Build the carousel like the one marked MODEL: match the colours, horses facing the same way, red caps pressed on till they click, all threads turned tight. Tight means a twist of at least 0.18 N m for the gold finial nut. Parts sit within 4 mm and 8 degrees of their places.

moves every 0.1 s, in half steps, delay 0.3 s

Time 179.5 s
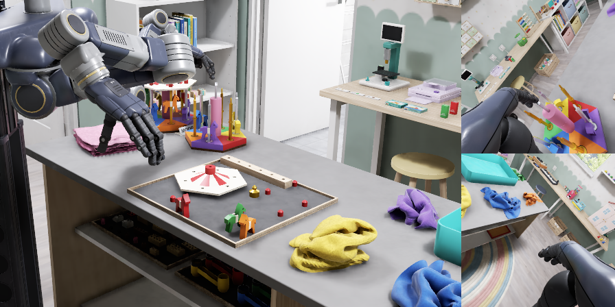C521 R453605537502600500593498463096t515488623i521606624m504606625r487607622l472604602e473579601 L469641816509600501403509477096t515512623i523394624m506394625r490460566l479461559e425646761

Le544476490
Le544472490
Le544468492
L502502500e542462494
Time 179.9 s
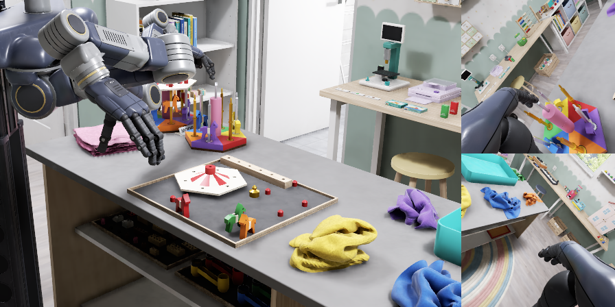C521 R453605537502600500593498463096t515488623i521606624m504606625r487607622l472604602e473579601 L469641816509600501403509477096t515512623i523394624m506394625r490460566l479461559e438644756

Le540458494
Le538452496
Le536448498
Le534442500
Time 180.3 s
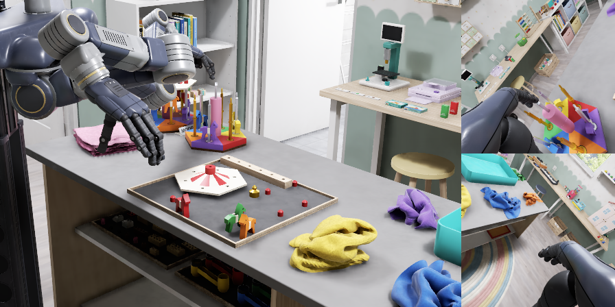C521 R453605537502600500593498463096t515488623i521606624m504606625r487607622l472604602e473579601 L469641816509600501403509477096t515512623i523394624m506394625r490460566l479461559e450637751

Le532438500
Le526436502
Le516446506
hold
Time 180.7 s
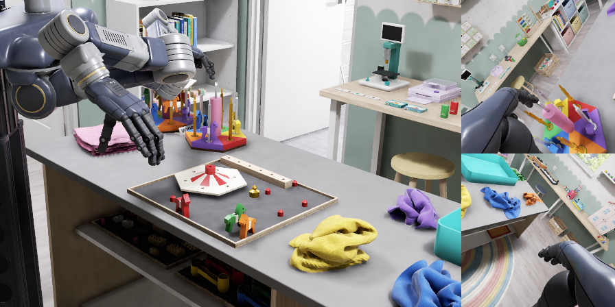C521 R453605537502600500593498463096t515488623i521606624m504606625r487607622l472604602e473579601 L469641816509600501403509477096t515512623i523394624m506394625r490460566l479461559e460627747

hold
hold
Le484508522
Le472532526
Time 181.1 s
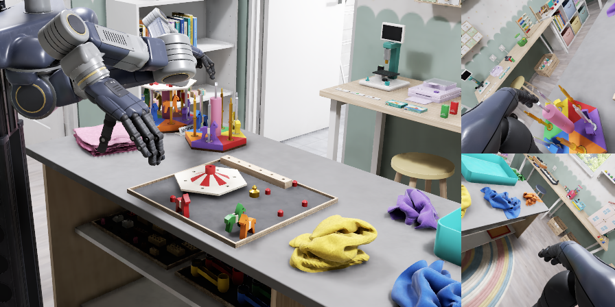C521 R453605537502600500593498463096t515488623i521606624m504606625r487607622l472604602e473579601 L469641816509600501403509477096t515512623i523394624m506394625r490460566l479461559e465618745

Le462546530
Le456548532
Le452546533
Le450542531
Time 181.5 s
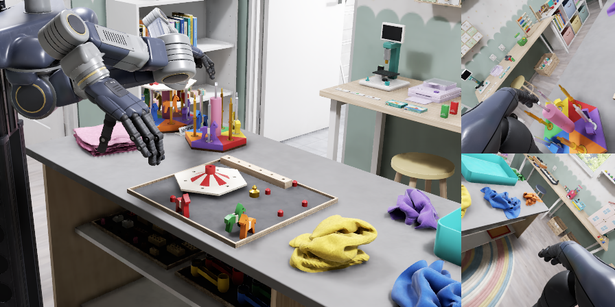C521 R453605537502600500593498463096t515488623i521606624m504606625r487607622l472604602e473579601 L469641816509600502403509477096t515512623i523394624m506394625r490460566l479461559e463622746

Le448538531
Le444534531
Le442530531
Le442526531
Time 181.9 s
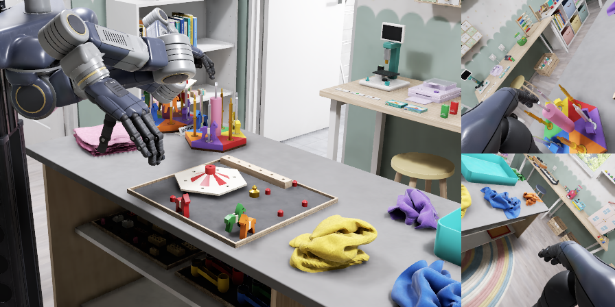C521 R453605537502600500593498463096t515488623i521606624m504606625r487607622l472604602e473579601 L469641816509600502403509477096t515512623i523394624m506394625r490460566l479461559e455633749

Le442524531
Le440520529
Le438516529
Le436514527
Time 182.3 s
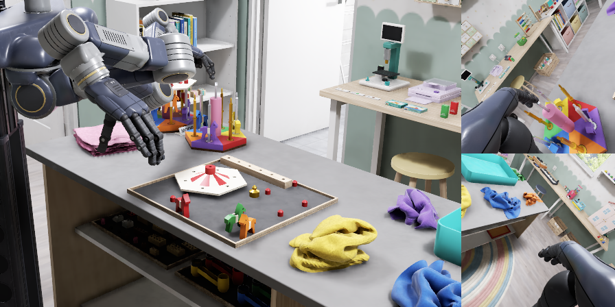C521 R453605537502600500593498463096t515488623i521606624m504606625r487607622l472604602e473579601 L469641816509600502403509477096t515512623i523394624m506394625r490460566l479461559e444641754

Le434512527
Le434508525
Le434504525
Le432500523
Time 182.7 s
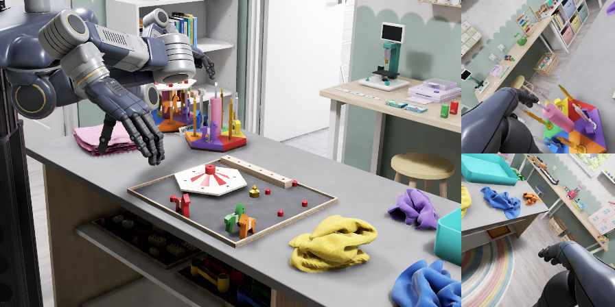C521 R453605537502600500593498463096t515488623i521606624m504606625r487607622l472604602e473579601 L469641816509600502403509477096t515512623i523394624m506394625r490460566l479461559e433645758

Le430498523
Le430496521
Le430492521
L506502492t500490501i500506501m500506500e434492515
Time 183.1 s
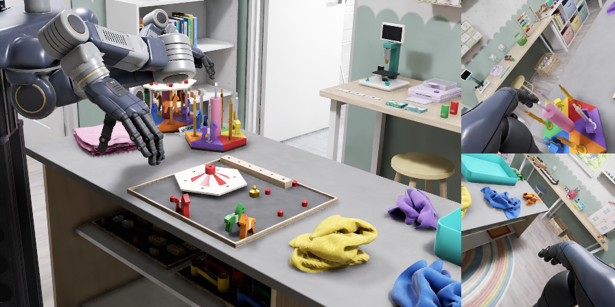C521 R453605537502600500593498463096t515488623i521606624m504606625r487607622l472604602e473579601 L469641816509600502403509477096t515512623i523394624m506394625r490460566l479461559e421646763

L514502474498498498500t500484501i500512501m500512500e450502503
L523502454t500485501i500513501e472516488
L531508432496496498500t499488500i500512500m500512500e486530474
L535514416496494498500t499486500i500512500m500512500
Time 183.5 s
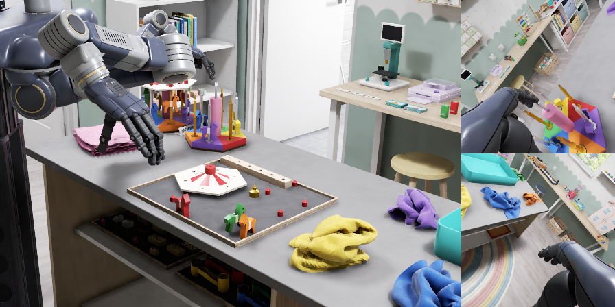C521 R453605537502600500593498463096t515488623i521606624m504606625r487607622l472604602e473579601 L469641816509600502403509477096t515510624i523395625m506395625r490460566l479461559e409644767

L535518408496494498500t500486500i500511500m500512500
L533520404494496498500t500486500i500512500m500512500
L529522402494494498500t500490500i500512500m500512500
L527522402496494498500t500491500i500512500m500512500
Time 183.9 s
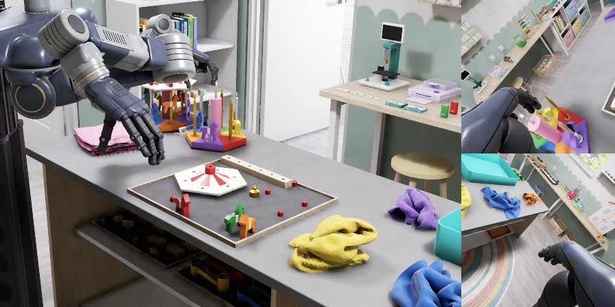C521 R453605537502600500593498463096t515488623i521606624m504606625r487607622l472604602e473579601 L475642802511599500404510474066t515492624i523412625m506410625r490460566l479461559e409650762

L525522402496494498500t500499500i500505500m500511500
L521522400494494496500t500498500i500505500m500506500e485534450
L517522400494494496500m500501499
L513522400494494498500t500501500i500501500m500501500
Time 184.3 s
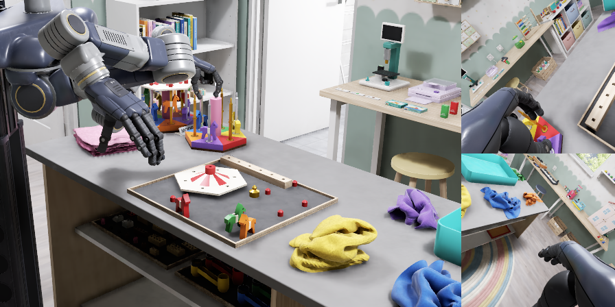C521 R453605537502600500593498463096t515488623i521606624m504606625r487607622l472604602e473579601 L481647780513599497406511469036t515477625i523427626m506425626r490460566l479461559e411658751

L511522398494494498500t500498500i500501500m500502500
L507522398496494498500t501494498i500503499m500505499r500500498l500499499
L503522400496496496500t500498500i500501500m500501500r500500501l501500500
L499522400494496496500r500500501
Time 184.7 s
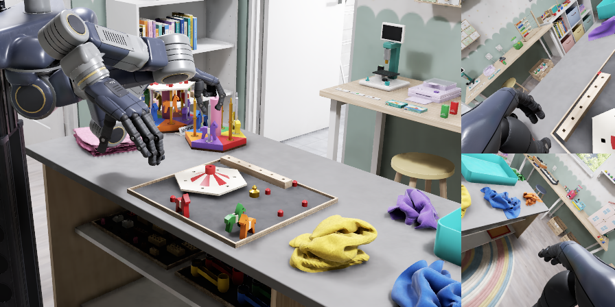C521 R453605537502600500593498463096t515488623i521606624m504606625r487607622l472604602e473579601 L484651757516599494408512464030t515476625i523431626m506431625r490460566l479461559e410665740

L495522400494494498500r500500501l500500501
L491522400496494498500
L489520400496494496500
L487518400496494496500
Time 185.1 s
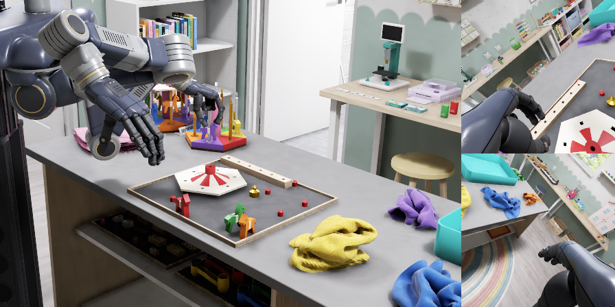C521 R453605537502600500593498463096t515488623i521606624m504606625r487607622l472604602e473579601 L485655734519598492409514460026t515474624i523432625m506433625r490460566l479461559e407671725

L485518400496496496500
L481518400494496496500
L477518402494494496500e397470415
L473518402496494498500e391462427
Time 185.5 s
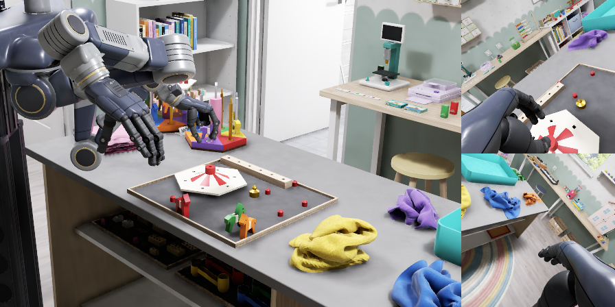C521 R453605536502600500593498463096t515488623i521606624m504606625r487607622l472604602e473579601 L481660711522597490412516455027t515475625i523432626m506433625r490460566l478461560e399673709

L471518402496496498500e391456447
L469522406496496496500
L471536418496496498500e408460501
L477546436498498498500e426470525
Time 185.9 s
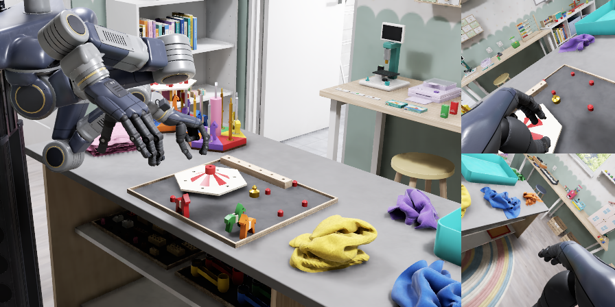C521 R453605536502600500593498463096t515488623i521606624m504606625r487607622l472604602e473579601 L475664690525596489415516450027t515475625i523432626m506433625r490460566l478461560e384669695

L488548464e438476529
L496542484498500500500e448478525
L502524494e458480520
hold
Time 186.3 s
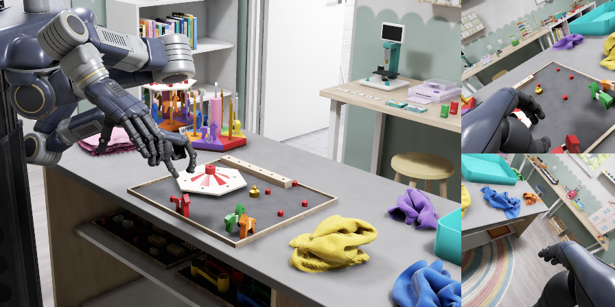C521 R453605536502600500593498463096t515488623i521606624m504606625r487607622l472604602e473579601 L467671672528595488417518447027t515475625i523432626m506433625r490460566l478461560e371664693

hold
L506518496
L506536496
L504548496
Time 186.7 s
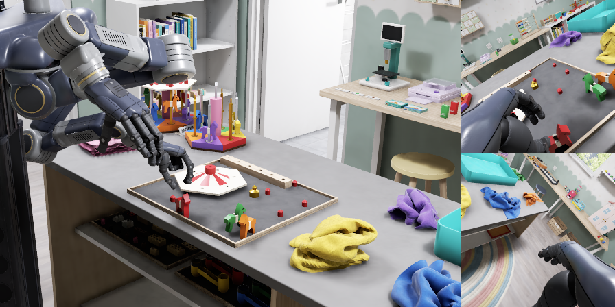C521 R453605536502600500593498463096t515488623i521606624m504606625r487607622l472604602e473579601 L466677670528595487417517447027t515475625i523432626m506433625r490460566l478461560e368663695

L504550496t500495500i500505500m500504500
L504542498t500494500m500505500
L504532498t500494500i500506500m500505500
L504518498t500495500i500506500m500505500
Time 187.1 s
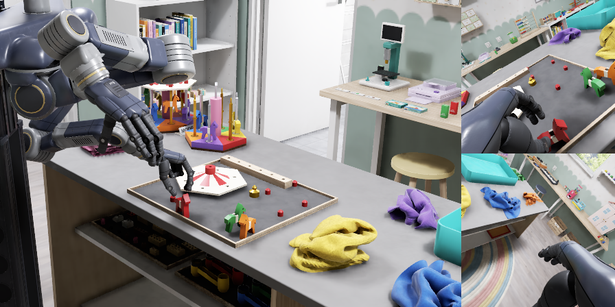C521 R453605536502600500593498463096t515488623i521606624m504606625r487607622l472604602e473579601 L466683670528595487417517447027t515475625i523432626m506433625r490460566l478461560e366662696

Lt500495500i500506500m500505500
Lt500500499i500506500m500505500
L506504498t500496499i500503499m500501499
L506504498t501489497i499505498m500503498r500500498l501500498
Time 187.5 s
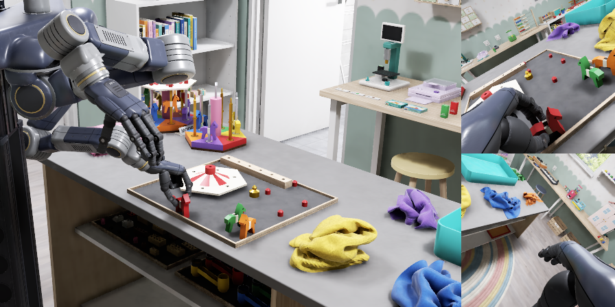C521 R453605536502600500593498463096t515488623i521606624m504606625r487607622l472604602e473579601 L466690670528595487417517447015t515468625i523438626m506438625r490460566l478461560e365661697

Lt502481494i499506497m500505497r500500497
Lt502481494i498508497m500507497l501500497
Li498509497m500508497r500500497e476486520
Lm499509496r500500497l501500497e492500542
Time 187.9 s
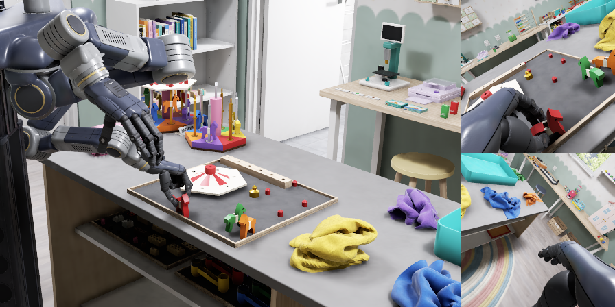C521 R453605536502600500593498463096t515488623i521606624m504606625r487607622l472604602e473579601 L466690670528595487417517447013t515468625i524441626m506440625r490460566l479461559e365661697

Lr500500497e503506556
L504502500r500500497l500500498e507506556
L502504500500500502500i499510497r500500497l500500498e507504552
Le507502548
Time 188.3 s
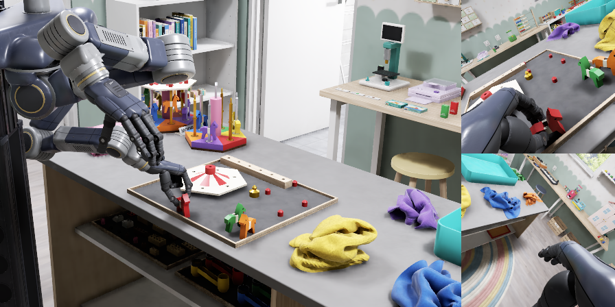C521 R453605536502600500593498463096t515488623i521606624m504606625r487607622l472604602e473579601 L466690670528595487417517447011t515466624i523440626m507440625r490460562l479461556e367663701

Lm500508497r500499497l500499498e506500542
Le506498540
Le506498538
Lr499499499l500499499e506498534
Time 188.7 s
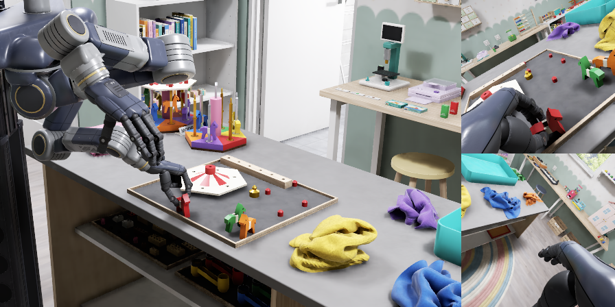C521 R453605536502600500593498463096t515488623i521606624m504606625r487607622l472604602e473579601 L466690670528595487417517447011t515467624i524441626m506441625r490460559l479461553e375667711

Le504498534
Le506496532
Lr500498499l500499499e506496532
Le508496532
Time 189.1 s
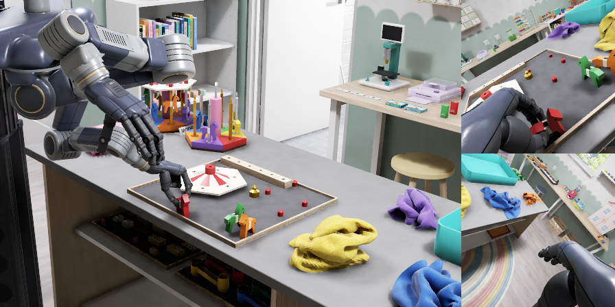C521 R453605536502600500593498463096t515488623i521606624m504606625r487607622l472604602e473579601 L466690670528595487417517447011t515467624i524441626m506440625r490459557l479460552e382669717

Le508496530
Le510496530
Le510494530
Le512494530
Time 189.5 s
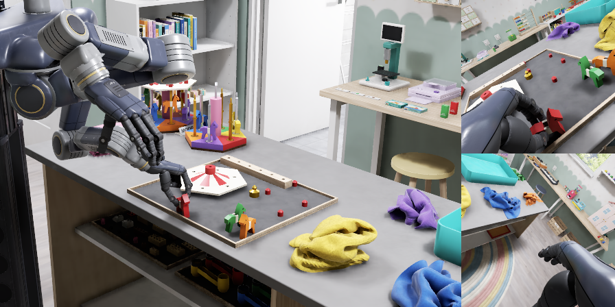C521 R453605536502600500593498463096t515488623i521606624m504606625r487607622l472604602e473579601 L466690670528595487417517447011t515467624i524441626m506440625r490457556l478458551e386670721

Le514496528
Le514496528
Le516494528
Le518494528
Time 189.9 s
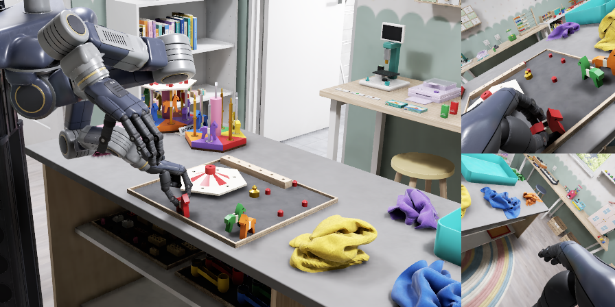C521 R453605536502600500593498463096t515488623i521606624m504606625r487607622l472604602e473579601 L466690670528595487417517447011t515467624i524441626m506440625r490457556l478458551e390670724

Le520494528
Le522494528
Le524494528
Le526494526
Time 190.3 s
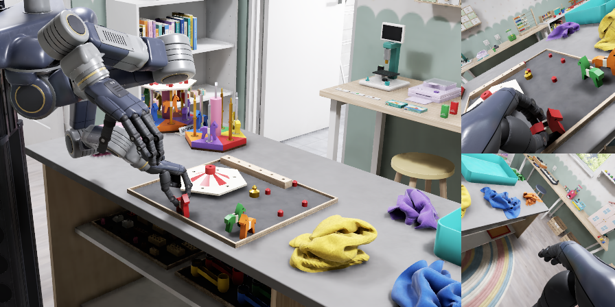C521 R453605536502600500593498463096t515488623i521606624m504606625r487607622l472604602e473579601 L466690670528595487417517447011t515467624i524441626m506440625r490457556l478458551e394670726

L504488500
L504466500
L504442504500498500500
L506422510500496500500
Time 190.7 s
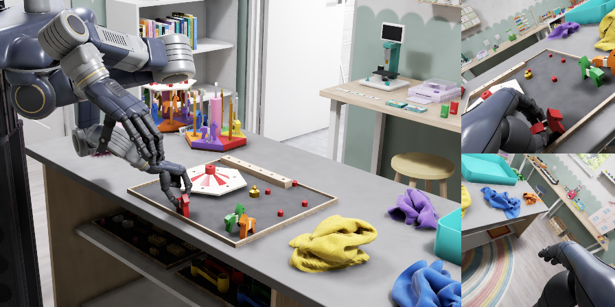C521 R453605536502600500593498463096t515488623i521606624m504606625r487607622l472604602e473579601 L466690670528595487417517447011t515467624i524441626m506440625r490457556l478458551e399670729

L512422532500488500500
L519440562500476502500
L525458584500468502500
L527468594500464500500
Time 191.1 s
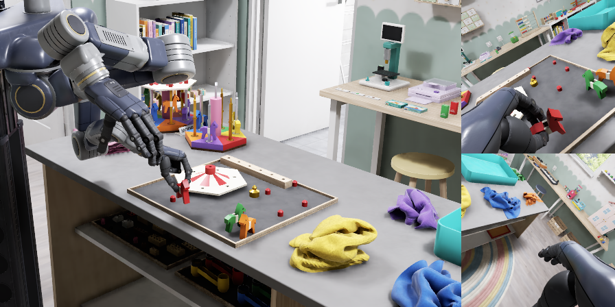C521 R453605536502600500593498463096t515488623i521606624m504606625r487607622l472604602e473579601 L466677671528595487418517446011t515467624i524441626m506440625r490457556l478458551e399671723

L529472594500462500500
L529474594500464500500
L527474594500464500500
L527472594502464500500
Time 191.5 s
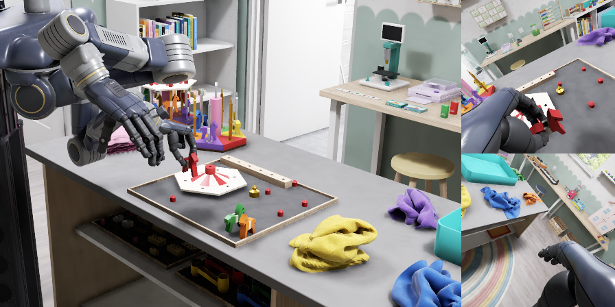C521 R453605536502600500593498463096t515488623i521606624m504606625r487607622l472604602e473579601 L470666689529595493432516429011t515467624i524441626m506440625r490457556l478458551e398672716

L529472594502462500500e519498438
L529474594500462500500e531490424
L527474592500464500500e549484429
L527472596502464498500e567478439
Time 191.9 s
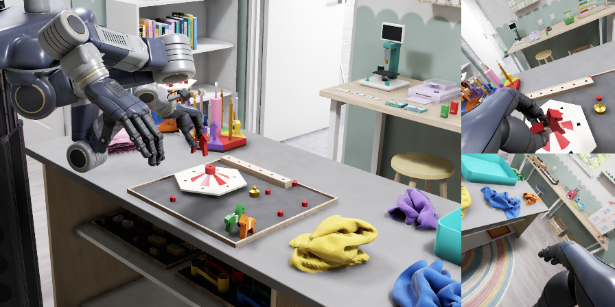C521 R453605536502600500593498463096t515488623i521606624m504606625r487607622l472604602e473579601 L476659710530595500454515412011t515467624i524441626m506440625r490457556l478458551e402673704

L527472596502462498500e579470453
L529474596500462500500e588462467
L529474598500464500500
L529474598502464498500
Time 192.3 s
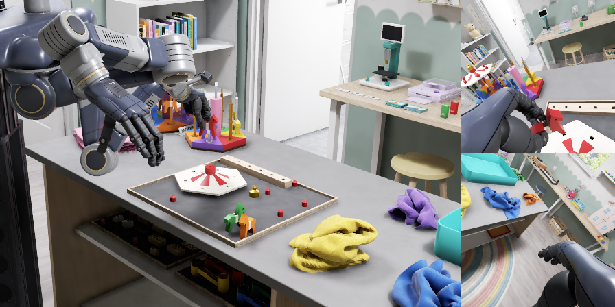C521 R453605536502600500593498463096t515488623i521606624m504606625r487607622l472604602e473579601 L481653731529595508480514403011t515467624i524441626m506441625r490457556l478458551e416668684

L529472596502462498500
L529472596502462498500
L529474596502464500500
L529474598500464500500
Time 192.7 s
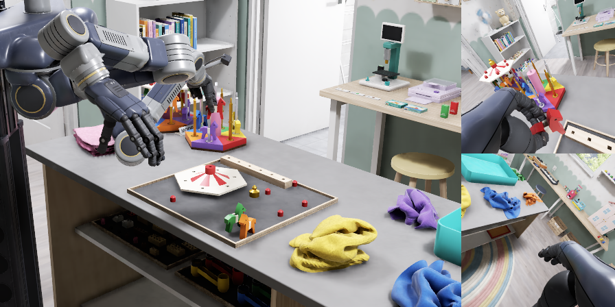C521 R453605536502600500593498463096t515488623i521606624m504606625r487607622l472604602e473579601 L486646753526596515508513401011t515467624i524441626m506441625r490457556l478458551e439657680

L529472598500464498500t503483494i498510496
L529474596502464498500
L529478594502464498500
L529482590500466498500
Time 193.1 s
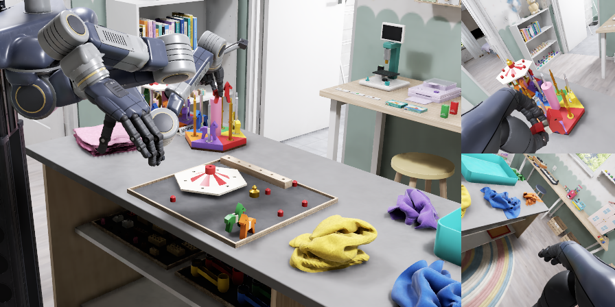C521 R453605536502600500593498463096t515488623i521606624m504606625r487607622l472604602e473579601 L491639775520596521536513408011t515467624i524441626m506441625r490457556l478458551e459644689

L525490578500472498500e529448560
L521498560500478498500
L516504536500488500500
L510504514500496500500
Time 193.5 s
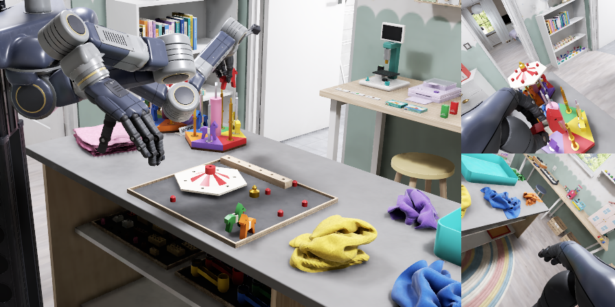C521 R453605537502600500593498463096t515488623i521606624m504606625r487607622l472604602e473579601 L496634796515595526560512421011t515467624i524441625m506441625r490457556l478458551e470631706

hold
hold
hold
hold
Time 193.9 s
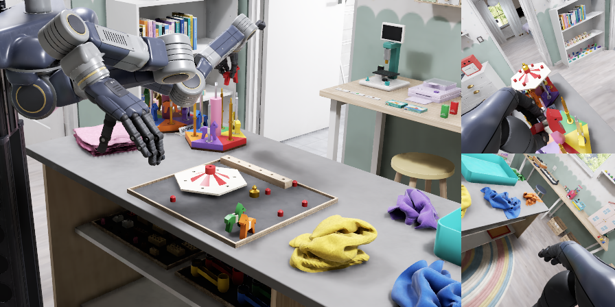C521 R453605537502600500593498463096t515488623i521606624m504606625r487607622l472604602e473579601 L498633805512595527568512428011t515467624i524441625m506441625r490457556l478458551e473624714

hold
L508504502
hold
hold
L506500504
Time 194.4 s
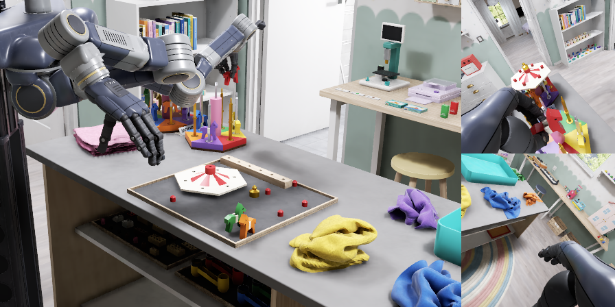C521 R453605537502600500593498463096t515488623i521606624m504606625r487607622l472604602e473579601 L498633805512595528568512428011t515467624i524441625m506441625r490457556l478458551e473625714

L506500504496498502500
L506500506492498502500
hold
hold
hold
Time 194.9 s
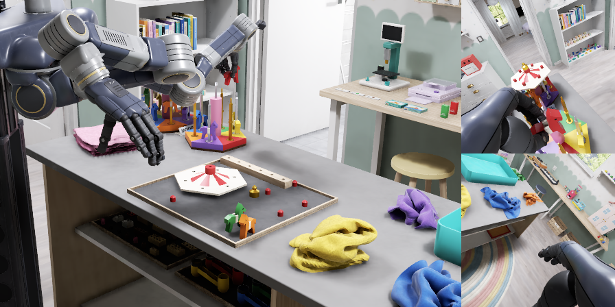C521 R453605537502600500593498463096t515488623i521606624m504606625r487607622l472604602e473579601 L498633805512596527569512428011t515467624i524441625m506441625r490457556l478458551e473624715

L504526500
L504550500
L506556502
L506554502
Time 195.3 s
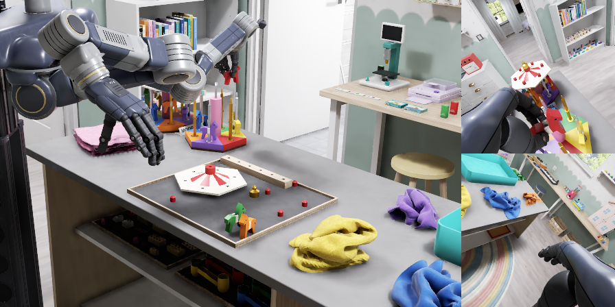C521 R453605537502600500593498463096t515488623i521606624m504606625r487607622l472604602e473579601 L498633805511596524569510428011t515467624i524441625m506441625r490457556l478458551e474622716

L506556502
L506556500
L506550502
L506548502e490520486
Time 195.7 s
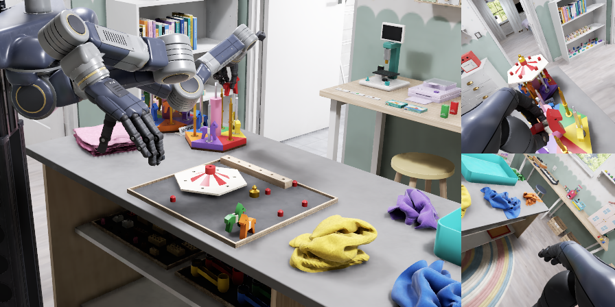C521 R453605537502600500593498463096t515488623i521606624m504606625r487607622l472604602e473579601 L498644805511596524569510428011t515467624i524441625m506441625r490457556l478458551e471629714

L506556502
L506564500
L506568502
L506562502
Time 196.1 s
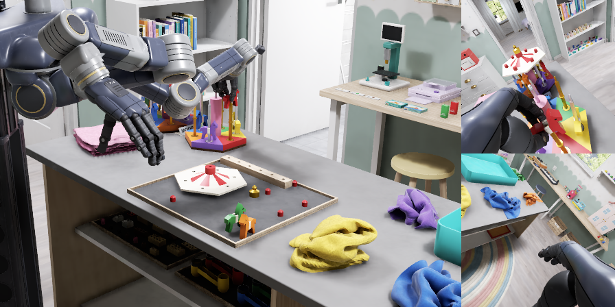C521 R453605537502600500593498463096t515488623i521606624m504606625r487607622l472604602e473579601 L498656805511596524569510428011t515467624i524441625m506441625r490457556l478458551e469633713

L506550502
L506536502
L506520502
L506508502
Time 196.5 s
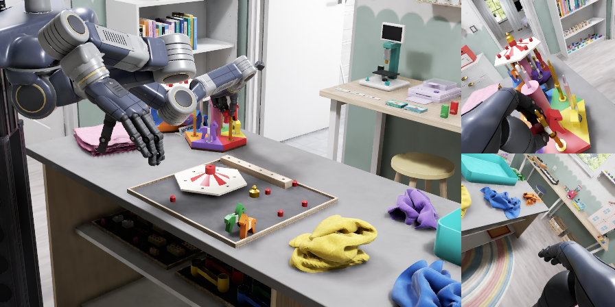C521 R453605537502600500593498463096t515488623i521606624m504606625r487607622l472604602e473579601 L498669805511596524569510428011t515467624i524441625m506441625r490457556l478458551e466639713

hold
hold
Lt501487496i499507498m500506497
L506504502t500496499i500502499m500502499
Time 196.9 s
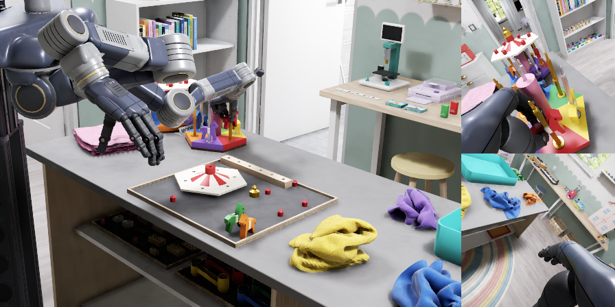C521 R453605536502600500593498463096t515488623i521606624m504606625r487607622l472604602e473579601 L498673805512596525569510428011t516467624i524441625m506441625r490457556l478458551e465640714

Lt500501500i500499500m500499500
Lt500502500i500498500m500498500
Lt500503500i500497500m500497500
Li500497500m500497500
hold
